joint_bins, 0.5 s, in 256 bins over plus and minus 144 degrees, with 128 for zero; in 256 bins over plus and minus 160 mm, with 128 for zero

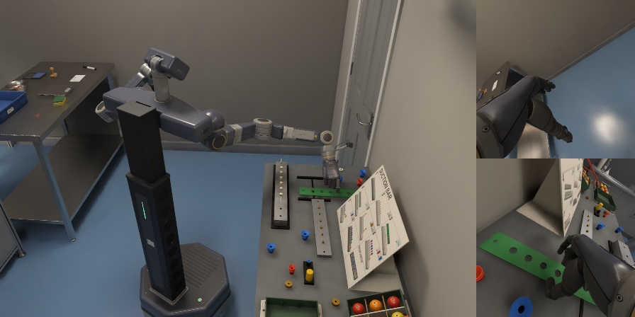R joints 18 76 84 41 -115 -75 102, 434 -656 890, 11 -19 -98, -86 -51 0, 36, tips 15 11 112, 15 82 113, 6 43 74, -10 40 66, -21 39 60. L joints 85 76 -60 109 56 -98 43, 426 450 1072, 0 -1 -100, -82 -57 0, 96, tips 15 12 123, 21 -106 124, 4 -106 125, -13 -107 122, -28 -104 102. Torso joints 577. Base. Camera -975 -1102 2023, 67 48 -56, 57 -82 -2

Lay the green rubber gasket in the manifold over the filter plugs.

130 128 127 125 128 127 131 97 128 128 128 128 128 128 128 128 128 128 128 128 128 128 128 128 128 128 128 128 128 128 255 128 128 128 128 128 128 128 128 128 128 128 128 128 128 128 128 128 128 128
